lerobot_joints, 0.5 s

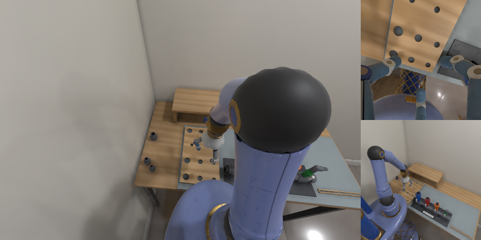R joints -50 13 -41 138 17 32 96, 352 63 202, 1 1 -100, -20 -98 -2, 72, tips 0 -44 146, 37 21 146, -38 22 146. Torso joints 585. Base. Camera 15 158 843, 61 6 -79, 10 -100 0
{"j1.pos": -49.5, "j2.pos": 13.0, "j3.pos": -40.5, "j4.pos": 138.4, "j5.pos": 17.3, "j6.pos": 32.1, "j7.pos": 96.3, "grip.pos": 50, "thumb_x.pos": 0.0, "thumb_y.pos": -44.0, "thumb_z.pos": 146.4, "index_x.pos": 37.4, "index_y.pos": 21.4, "index_z.pos": 146.0, "middle_x.pos": -38.2, "middle_y.pos": 22.2, "middle_z.pos": 146.3, "t1.pos": 585.0, "forward.pos": 0.0, "left.pos": 0.0, "turn_left.pos": 0.0}

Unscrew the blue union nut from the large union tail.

{"j1.pos": -51.3, "j2.pos": 5.2, "j3.pos": -62.5, "j4.pos": 137.8, "j5.pos": 6.8, "j6.pos": 39.4, "j7.pos": 142.9, "grip.pos": 51, "thumb_x.pos": 0.0, "thumb_y.pos": -44.2, "thumb_z.pos": 146.4, "index_x.pos": 37.7, "index_y.pos": 21.6, "index_z.pos": 146.0, "middle_x.pos": -38.5, "middle_y.pos": 22.4, "middle_z.pos": 146.3, "t1.pos": 585.0, "forward.pos": 0.1, "left.pos": 0.1, "turn_left.pos": 0.0}
